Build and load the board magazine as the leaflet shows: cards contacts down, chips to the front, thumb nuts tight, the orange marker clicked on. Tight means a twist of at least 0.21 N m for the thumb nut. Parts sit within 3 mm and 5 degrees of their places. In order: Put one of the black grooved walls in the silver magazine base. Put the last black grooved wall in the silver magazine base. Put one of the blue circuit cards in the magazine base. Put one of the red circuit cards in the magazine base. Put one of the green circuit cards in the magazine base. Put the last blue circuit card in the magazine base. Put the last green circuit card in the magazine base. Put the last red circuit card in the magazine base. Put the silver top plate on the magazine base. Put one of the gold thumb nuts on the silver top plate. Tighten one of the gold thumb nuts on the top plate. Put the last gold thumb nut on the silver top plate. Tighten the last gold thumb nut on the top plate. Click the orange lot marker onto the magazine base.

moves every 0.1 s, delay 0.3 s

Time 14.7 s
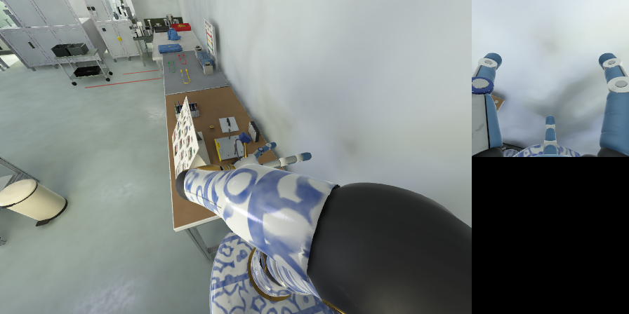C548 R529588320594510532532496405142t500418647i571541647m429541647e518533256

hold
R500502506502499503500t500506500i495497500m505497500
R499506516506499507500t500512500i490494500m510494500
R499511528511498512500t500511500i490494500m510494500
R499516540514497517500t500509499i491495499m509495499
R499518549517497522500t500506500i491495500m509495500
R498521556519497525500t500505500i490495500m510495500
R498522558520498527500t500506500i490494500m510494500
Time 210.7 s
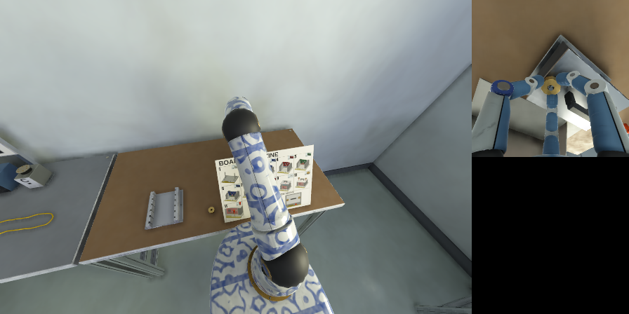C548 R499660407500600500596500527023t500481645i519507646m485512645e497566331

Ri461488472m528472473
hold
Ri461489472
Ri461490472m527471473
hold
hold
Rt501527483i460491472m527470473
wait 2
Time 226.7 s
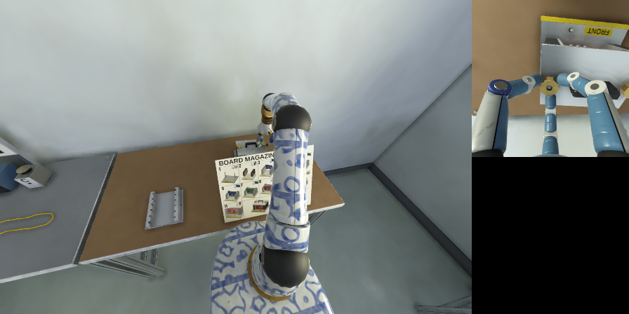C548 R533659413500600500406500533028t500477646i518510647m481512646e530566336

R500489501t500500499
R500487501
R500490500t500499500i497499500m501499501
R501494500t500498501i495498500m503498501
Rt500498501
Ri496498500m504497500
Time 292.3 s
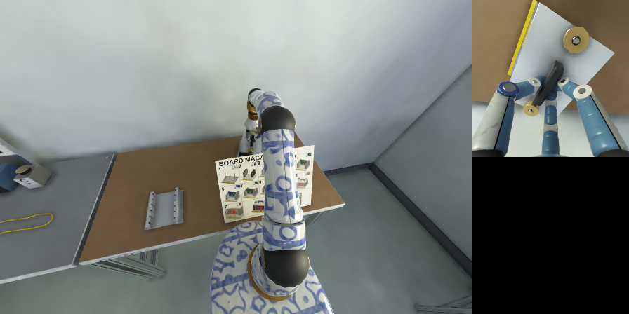C549 R516656416499600499401500517002t500485647i505503646m496503647e521568337

hold
R502490497
hold
hold
hold
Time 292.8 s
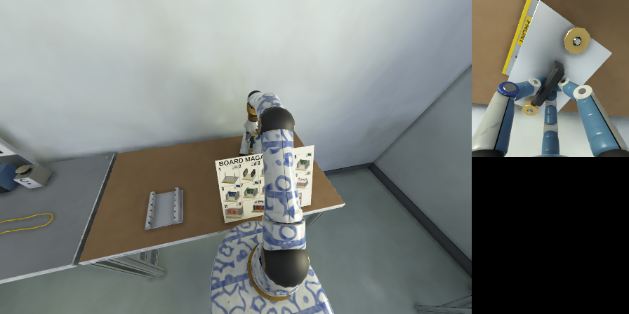C549 R516658416500600499401500517002t500485647i505504646m496503647e521569338

R500500498501500500500t500531479m535479463
Rt500521486i478486478m524485476
Rt500500497i501500495m499500494
Rt500484501i520511501m480511500
Rt500482501i521511502m478512501
Rt500482501i522510502m478510501
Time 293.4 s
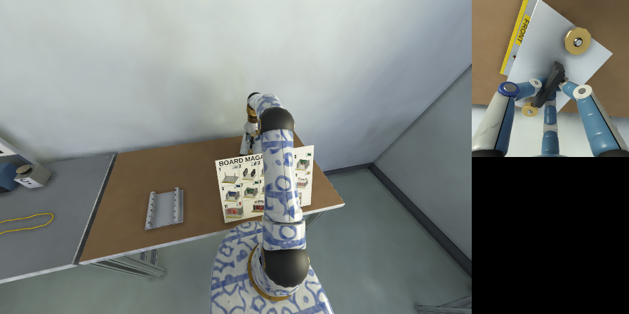C548 R516660416499600500401499517000t500487646i505503646m496503647e521569339

Rt500493500i511505501m488506500
Rt500499500i503502500m496502500
Rt500503500m500500501
Rt500502500
Rm501499500
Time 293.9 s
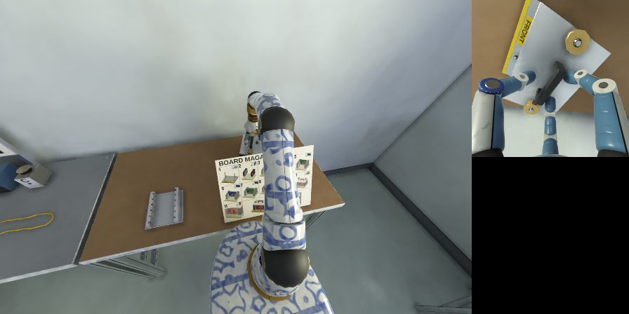C548 R516658416500600500401500517049t500466646i528516646m473516646e521569339

hold
Rm501500500
R500498499e496499499
R500491499
R500481500
R499472500
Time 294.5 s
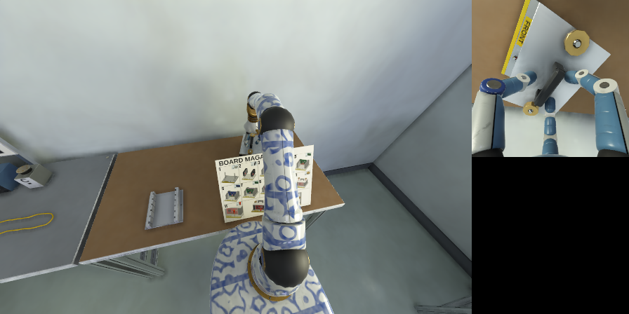C548 R516658416500600500401500517047t500469647i527516646m473515647e521569339

R499468500
R499471499
R500478500
R500488500
hold
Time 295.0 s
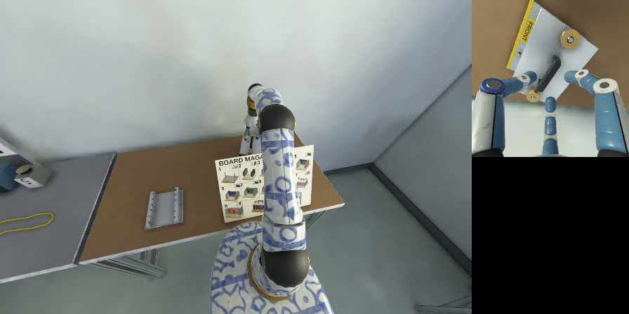C548 R516648416500600500401500517047t500469647i527516646m473516647e520566336

hold
hold
B500498500
B499491500
B498481500
B497471500
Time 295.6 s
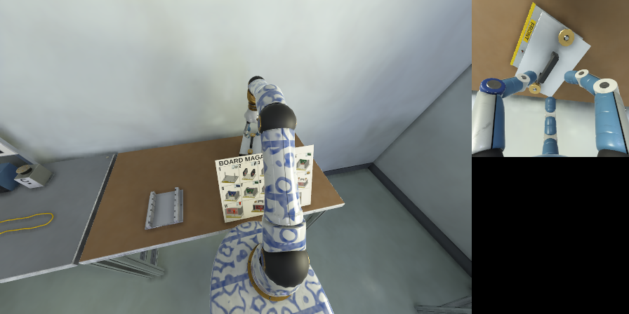C548 R516642416500600500401500517047t500469647i527516646m473516647e520565336

B496463500
B495456500
B494452499
B494449499
R500499500 B494449500
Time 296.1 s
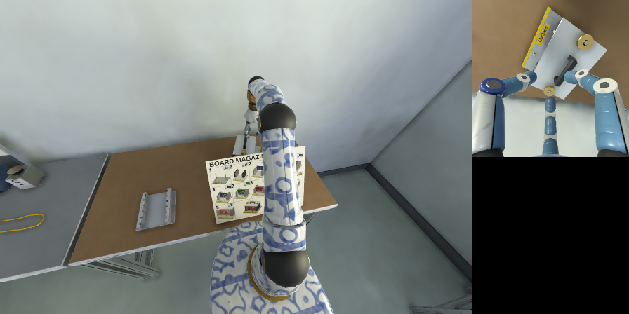C548 R516642416500600500401500517047t500469647i527516646m473516647e520565336

B494451500
B495456500
B496462500
B497469500
B497479500
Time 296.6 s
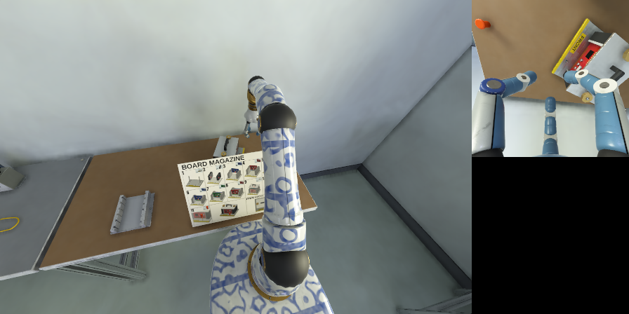C548 R516642416500600500401500517047t500469647i527516646m473516647e520565335

B499489500
hold
hold
R500500500
hold
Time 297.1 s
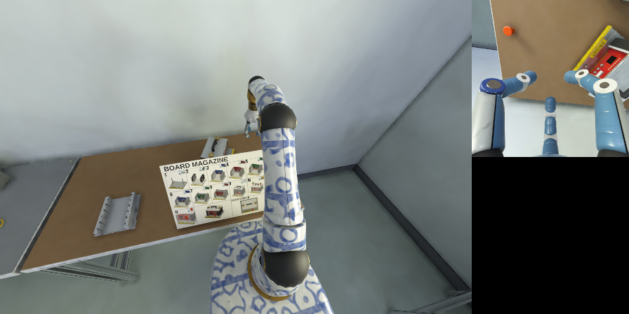C548 R516642416500600500401500517047t500469647i527516646m473516647e520565336

hold
R508505497502504502500t500501500m501499500
R518510493505508504500i499499500
R528515489508513507500t500509497i489493496m512493495
R534519486509517509500t500502500i499499500m502499500
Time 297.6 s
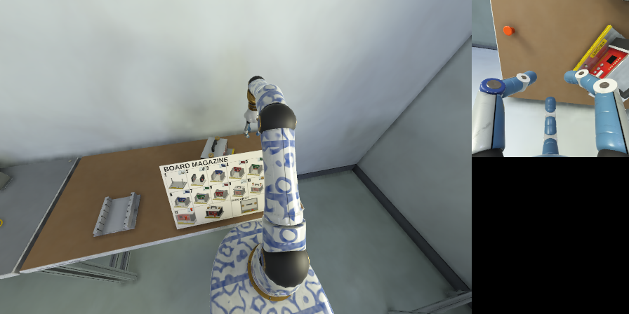C548 R516642416500600500401500517047t500469647i527516646m473516647e520565336

R540523484510520512500t500505499i494497498m507496498
R543525484511522515500t500513495i484491492m516490492
R545526483511523516500t500502499i496498499m503498499
R545526483509522517500t500495502i505503503m493504503
R540524486508520517500
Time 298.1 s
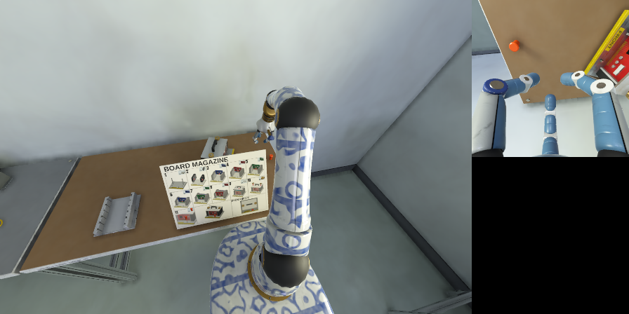C548 R530651410488598515410483540035t500474646i523513645m479512645e531555327

R532522490507517515500i507504503
R520518494505512512500
R509513499503508509500
R503507501502504505500
hold
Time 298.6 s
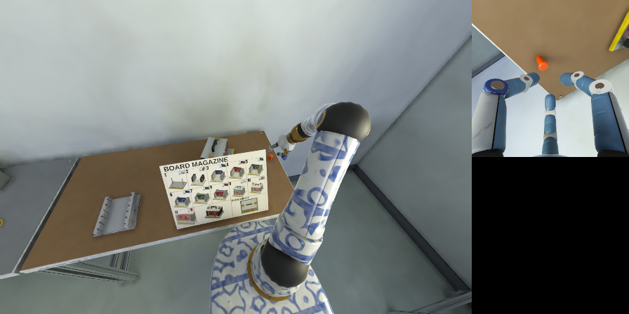C548 R551664403471588538440452564036t500473646i522513646m478513646e553555319

hold
R499500500
R499501500
R496508502
R493515505500501501500
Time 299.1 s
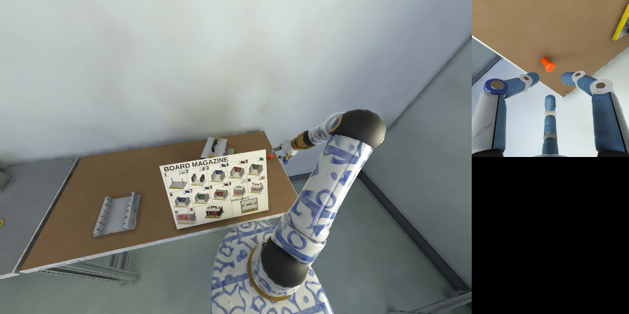C548 R553668403467584543449446567038t500473646i523514646m477513647e559558318

R491521509
R490524510
R491521510
R494516509
R497508505
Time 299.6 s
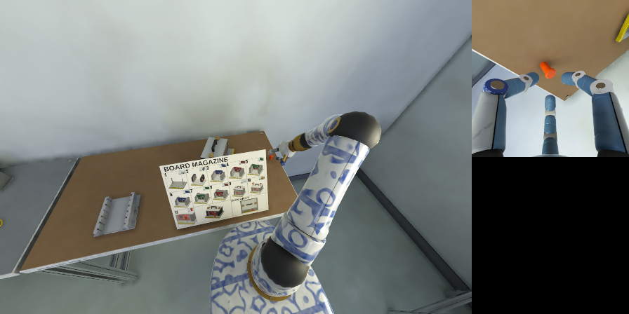C548 R550673405467584544450445567038t500473646i523514646m477513647e561562322

R499503501
hold
hold
Rt500502500i498499500m502499500
R500499500t500505500i496498500m504498500
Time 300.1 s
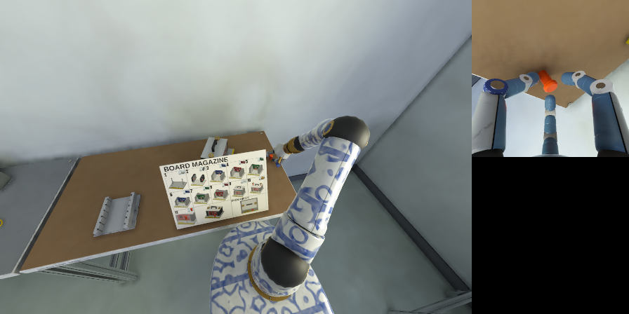C548 R548681408467584544450445567038t500473646i523514646m477513647e562567326

Rm504498500
Rt500504500i496498500m504498500
Rt500504500i496498500m504498500
Rt500504500i496498500m504498500
Rt500504500i496497500m504497500
Rt500504500i496497500m504497500
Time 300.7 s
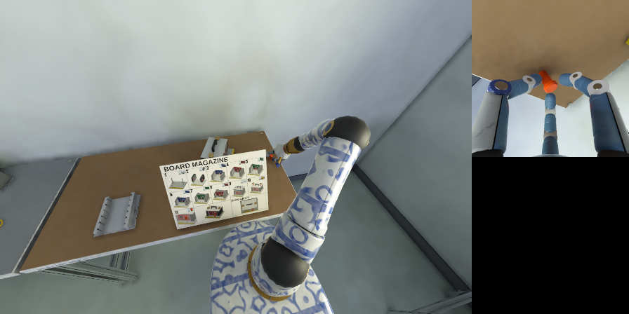C548 R548680408467584544450445567029t500478646i520512646m480511647e562567326

Rt500504500i496497500m504497500
Rt500501499i499499499m502499499
Rt500504498i495497497m506497497
Rt500507496i490494494m510495494
Rt500508496i489494494m511494494
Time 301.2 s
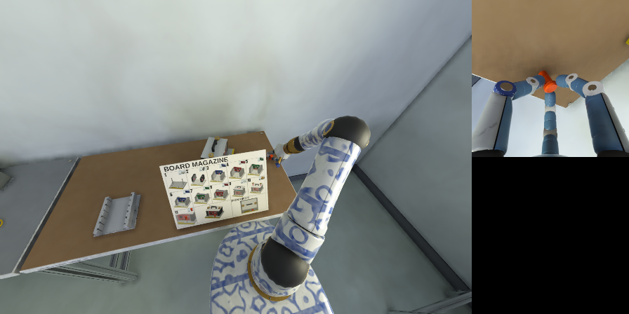C548 R548680408467584544450445567019t500482647i515509647m485509647e562567326

hold
hold
R500488500i491495496
R497477500499499500500
R486472501498493498500
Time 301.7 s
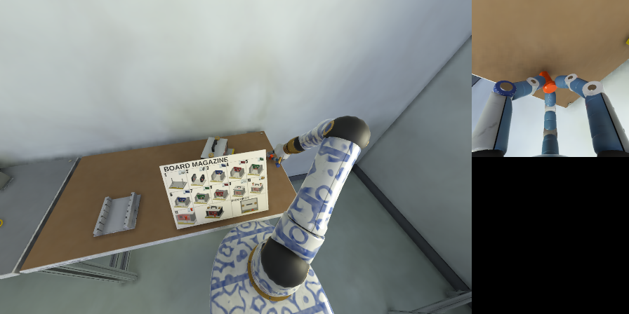C548 R548680408467584544450445567016t500483646i514508645m486508646e562567326

R473474502498487496500
R459482504497484496500
R449490504497483496500
R445495505497482497500
R444496504497482497500
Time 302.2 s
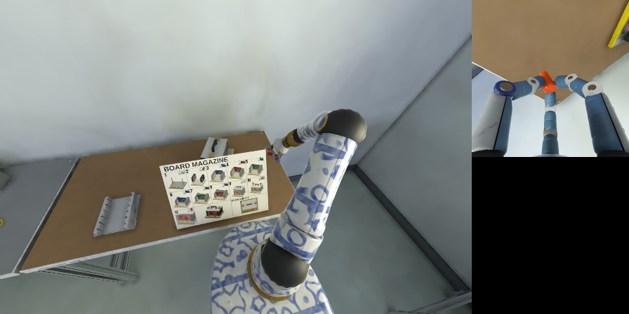C548 R542670409465585539442448563016t500483646i514508646m487508646e554561325

R445496504498482498500
R446495504498482498500
R448497504498482499500e473511514
R451500504498484500500t500508497m509494496
R462504504499487500500
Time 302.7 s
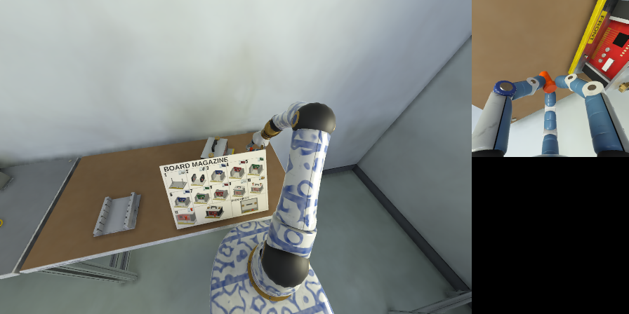C548 R514667411460589522422454543016t500483646i514508646m487508646e540562331

R476507502499490500500
R489505501
R497502500
R500500500
hold
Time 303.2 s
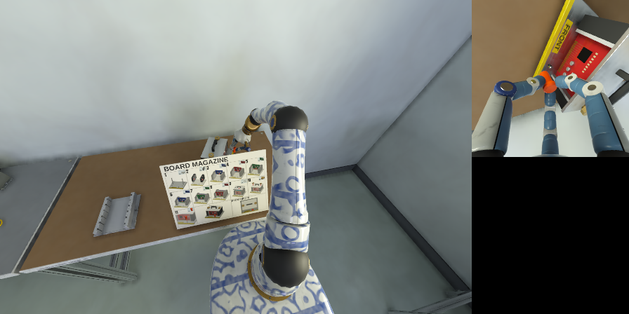C548 R492668412457590508413457522016t500483646i514508646m486507646e529568338

R499500500
R494505501
R488510502501500500500
R487514502
R490514501
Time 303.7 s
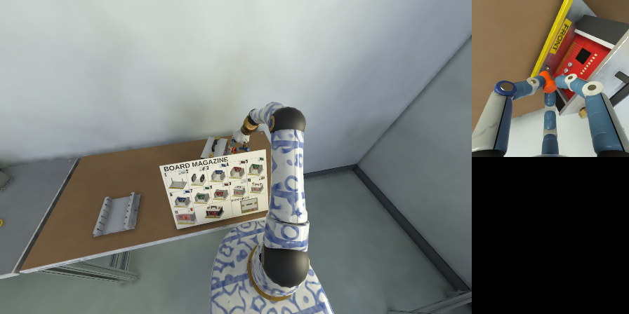C548 R490668412457590508413456521016t500483646i514508646m486507646e528569339

R494513501500501501500
R498511501
R500507500
hold
hold
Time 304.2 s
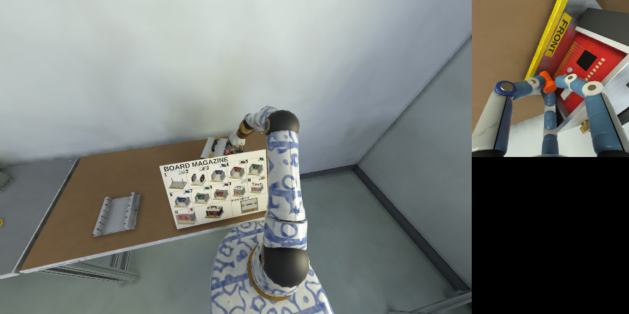C548 R485675413457590508413456522016t500483646i514508646m486507646e526573341

hold
Rt500515492i482489490m518489489
Rt500525484i471483478m529483477
R500502500t500529481i467480473m533481471
R500504500t500529481m533481471
R500505500i469480473
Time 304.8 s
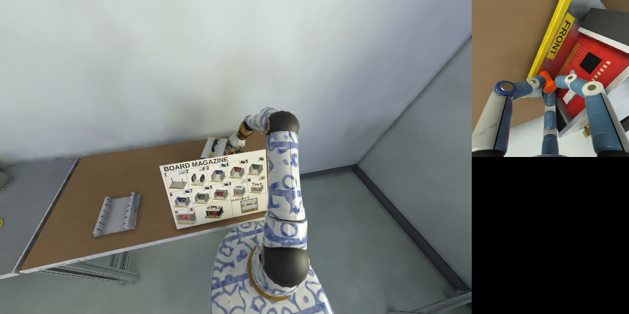C548 R485677413456590509413456522016t500483646i514508646m487507646e526574342

R500507500t500527482m532480472
R500508500
R499509500
Rt500525484i469478472
R499507501
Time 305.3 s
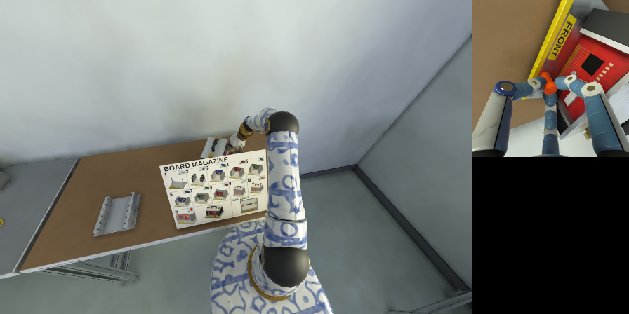C548 R485678413456590509413456522013t500486644i512509645m488508645e527575342

hold
Rt500524486i469476472m530477472
hold
R499503501
R499499501
R499497500500500500500
R499496500
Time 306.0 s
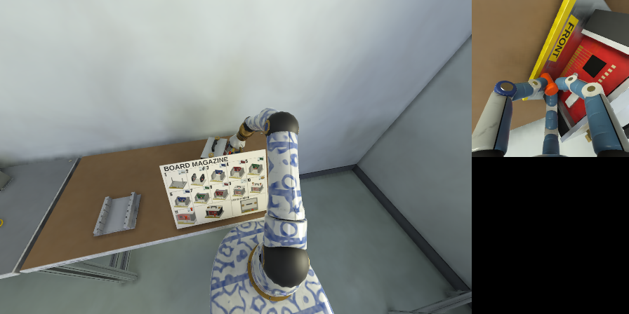C548 R485678414457590509413456522012t500487643i512510645m489509645e526575343

R500496500
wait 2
Rt500514493i483487488m517488488
Rt500501500i499500500m501500500
Rt500499500i501500500m499500500
R500497500t500499499i501501499m499501499
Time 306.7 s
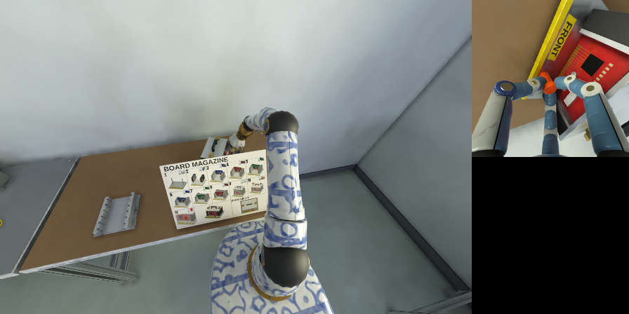C548 R485677413457590509413456522013t500485645i512508646m488507645e526574342

Rt500499499i501501499m499501499
Rt500499499i501501499m498501499
Rt500496500i505503500m494503501
Rt500494500i507503500m494503501
Rt500495501i505502501
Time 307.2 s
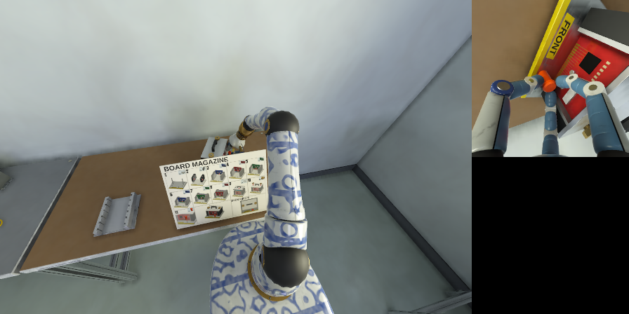C548 R485677413457590509413456522020t500480646i515509646m486509645e526574342

Rt500499501m497501501
Rm498501501
hold
Rm498501500
R500500500m498502500
hold
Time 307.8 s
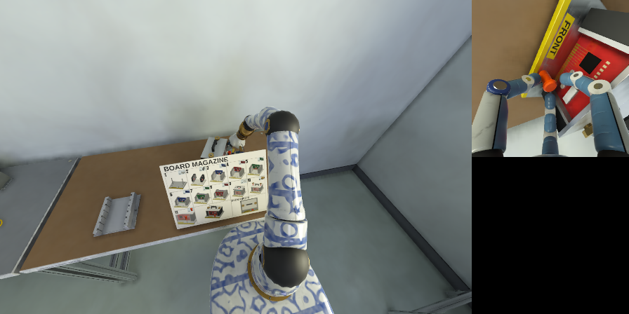C548 R485677413457590509413456522032t500476646i521512647m480511647e526574342

R502495500
R504486499
R508475497
R513466495m501499500
R516461493
R516460491
R513465491
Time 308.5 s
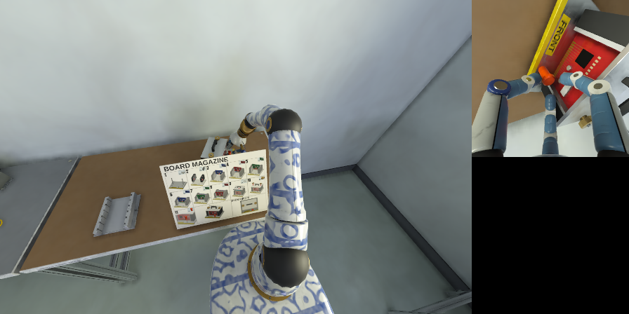C548 R487671413457590509413456522033t500476646i521512647m478513647e527570339

R510473493
R506483496
R502492498
R500498500
hold
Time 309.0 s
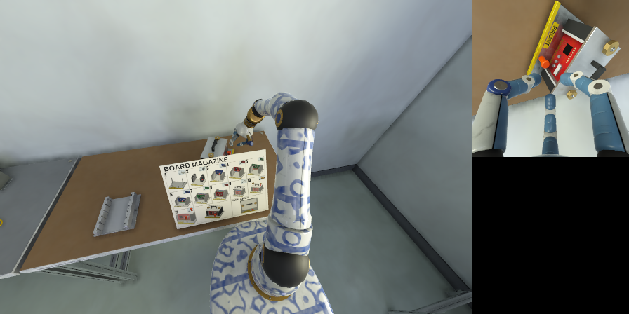C548 R494653409457590509413456522033t500476646i521512647m479512647e531559331

hold
hold
hold
hold
hold
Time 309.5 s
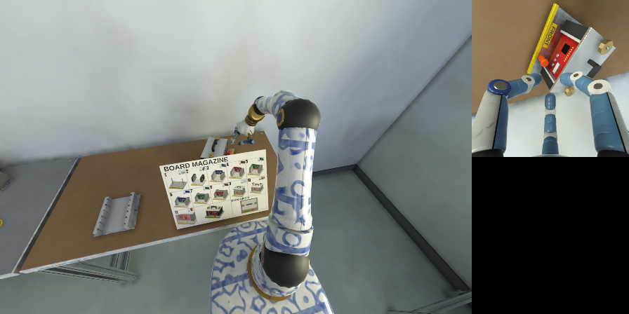C548 R495651409457590509413456522032t500476646i521512647m479512647e531558330

hold
hold
hold
hold
hold
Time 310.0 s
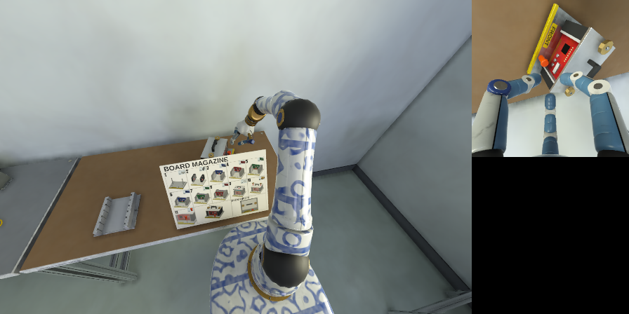C548 R495651409457590509413456522032t500476646i521512647m479512647e531558330

done
